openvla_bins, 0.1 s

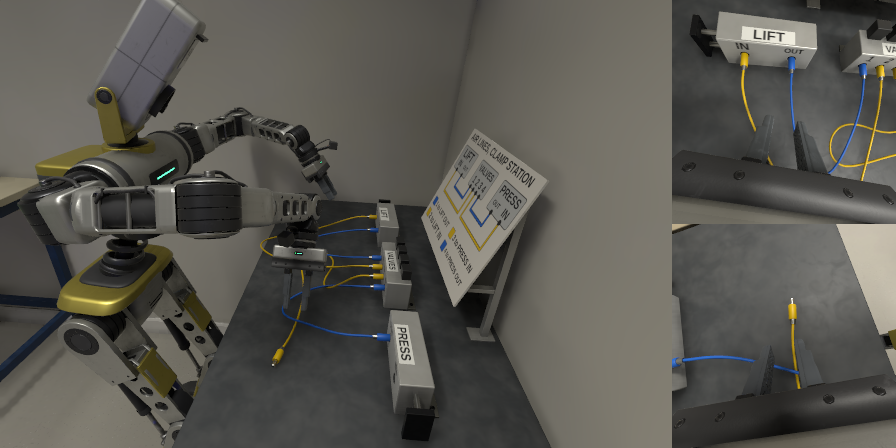R -86 170 752, -9 99 -10, -99 -9 7, 27. L -14 -97 1147, 50 82 27, -23 43 -87, 27. Base. Camera 581, 5 -89 -45

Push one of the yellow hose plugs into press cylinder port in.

125 133 126 128 135 131 62 128 128 128 128 128 128 61 128 128 128
